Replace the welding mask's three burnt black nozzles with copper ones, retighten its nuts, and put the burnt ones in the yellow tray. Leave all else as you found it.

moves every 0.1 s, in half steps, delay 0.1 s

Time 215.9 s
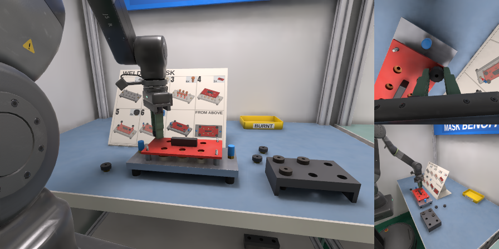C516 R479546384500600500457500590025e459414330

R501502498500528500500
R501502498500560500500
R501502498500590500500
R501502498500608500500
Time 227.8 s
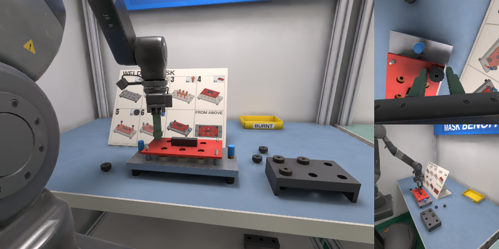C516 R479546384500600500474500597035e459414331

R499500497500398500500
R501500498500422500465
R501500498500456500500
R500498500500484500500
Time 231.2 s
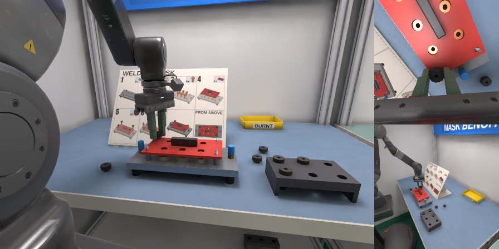C516 R479547384501600500432500427026e459414331

R501498498500580500510
R501498498500546500509
hold
hold
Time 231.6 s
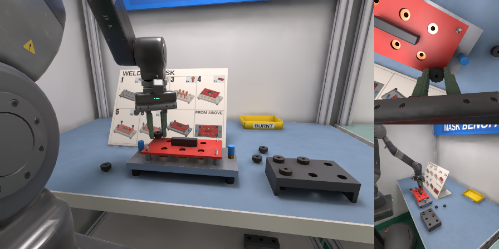C516 R479547384500600500406500467026e459415331

hold
hold
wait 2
R499498497500470500500
R499498497500438500500
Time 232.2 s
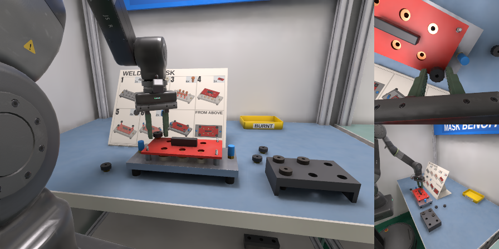C516 R479547384500600500407500464035e459414331

R499500497500408500500
R498500499500390500500
R498498499499382502500
R501498498499380502500
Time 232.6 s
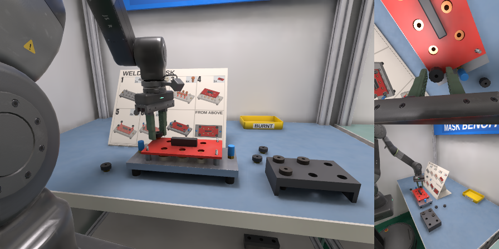C516 R479547384501600500443500418035e459414331

R501500498500378500500
R499500497500378500500
R499498497500378500500
R501498498500380500500
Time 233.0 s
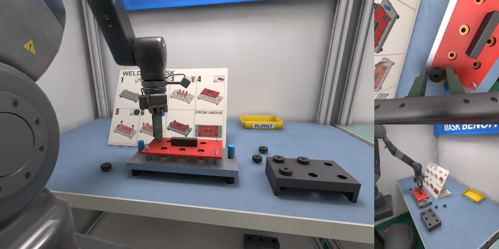C516 R479547384500600500539500408035e459414331

R500498500500380500500
R498500499500378500500
R499500497500378500500
R499498497500380500500
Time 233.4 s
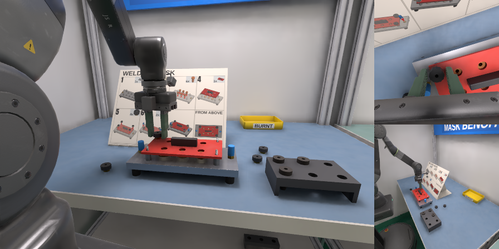C516 R479547384500600500596500472035e459414331

R501498498500380500500
R500498500500378500500
R501500498500378500500
R499498497500380500500
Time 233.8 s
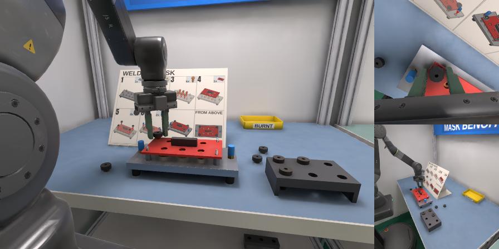C516 R479547384500600500582500557035e459414331

R499498497500380500500
R498498499500378500500
R501500498500378500500
R501500498500380500500
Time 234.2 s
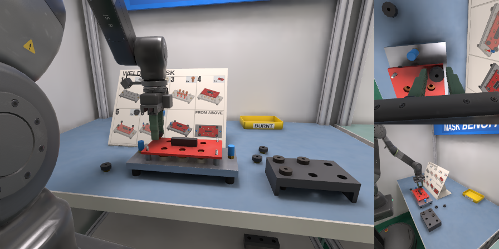C516 R479547384500600500507500600035e459414331

R499498497500380500500
R499498497500382500500
R499498497500398500500
R501500498500422500465
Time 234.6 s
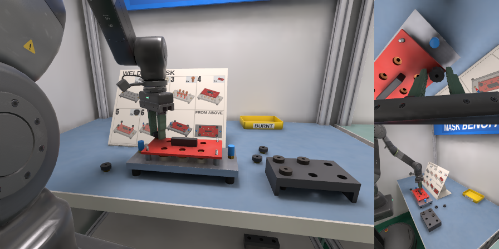C516 R479547384500600500435500576035e459414331

R500500500502456501500
R500500500502484501500
R499498497
hold
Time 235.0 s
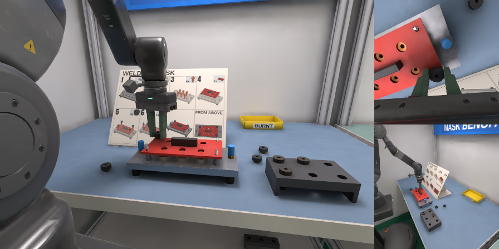C516 R479547384500600500412500547026e459415331

hold
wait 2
R499498497500530500500
R499498497500562500500
R499498497500592500500
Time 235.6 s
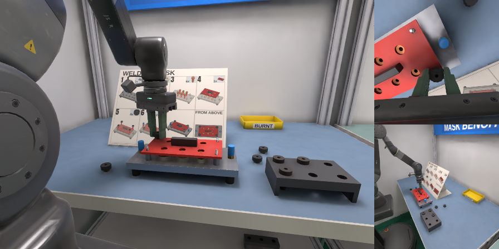C516 R479547384500600500420500560025e459414331

R499498497498610499500
R499498497498620499500
R499498497500622500500
R499498497500622500500
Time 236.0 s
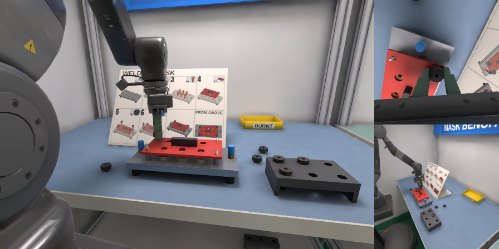C516 R479547384500600500488500599025e459414331

R499498497500620500500
R499498497500620500500
R499498497500622500500
R499498497500622500500
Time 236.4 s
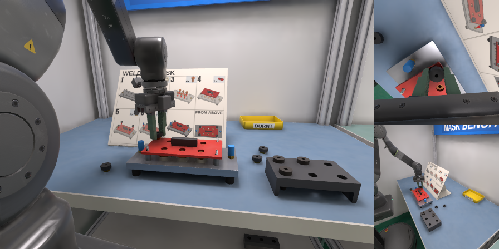C516 R479547384500600500569500572025e459414331

R499498497500620500500
R499498497500620500500
R499498497500622500500
R501498498500622500500
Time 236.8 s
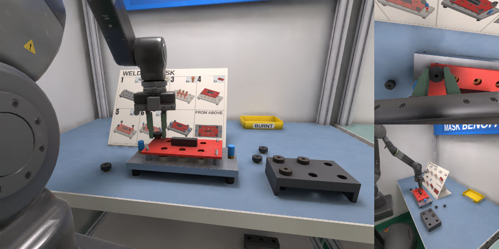C516 R479547384500600500600500491025e459414331

R501498498500622500500
R501498498500622500500
R501498498500620500500
R501498498500620500500
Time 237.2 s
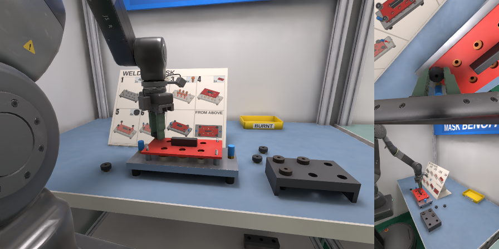C516 R479547384500600500555500417025e459415331

R501498498500622500500
R501498498500622500500
R501498498500622500500
R501498498500620500500
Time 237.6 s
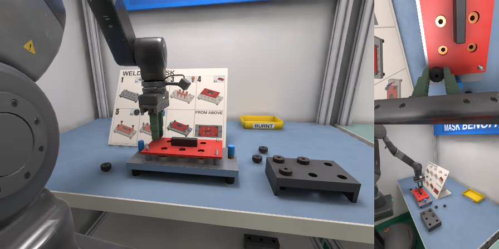C516 R479547384500600500470500405025e459415331

R501498498500618500500
R501498498500602500500
R499498497500578500510
R499498497500544500500
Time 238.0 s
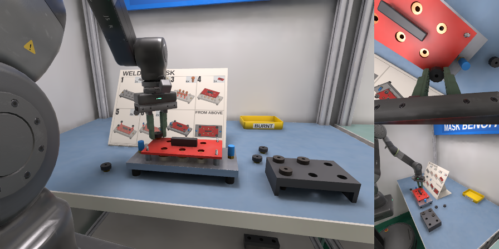C516 R479547384500600500411500454025e459415331

R499498497500516500500
hold
hold
hold
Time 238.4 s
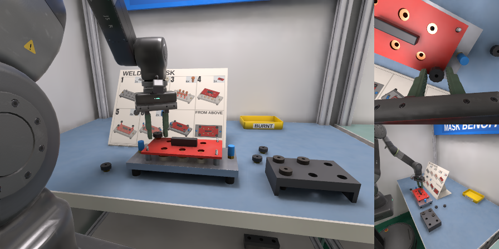C516 R479547384500600500406500466035e459415331

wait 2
R501498498500470500500
R501498498500438500500
R501500498500408500500
R499500497500390500500
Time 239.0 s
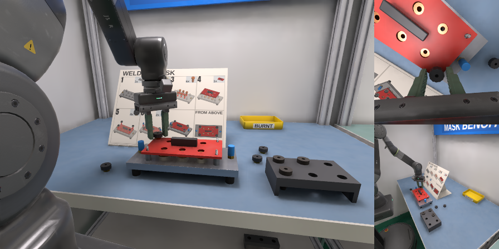C516 R479547384500600500420500440035e459415331

R499500497502382501500
R499498497502380501500
R501498498500378500500
R500498500500378500500
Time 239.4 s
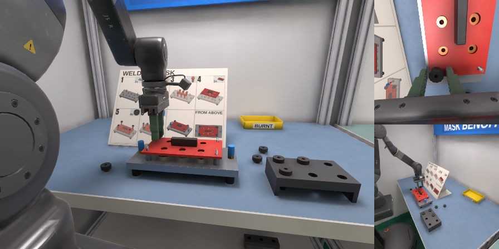C516 R479547383500600500495500400035e459415331

R500500500500378500500
R499498497500380500500
R499498497500380500500
R499498497500378500500
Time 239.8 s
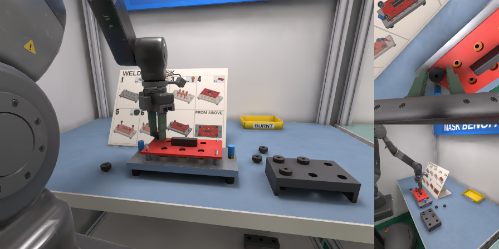C516 R479547384500600500567500425035e459415331

R501500498500378500500
R501500498500380500500
R498498499500380500500
R498498499500378500500
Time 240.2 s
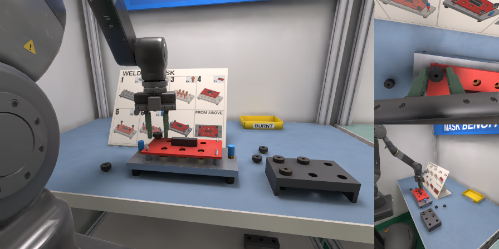C516 R479547384500600500599500516035e459415331

R499498497500378500500
R501500498500380500500
R501500498500380500500
R501498498500378500500
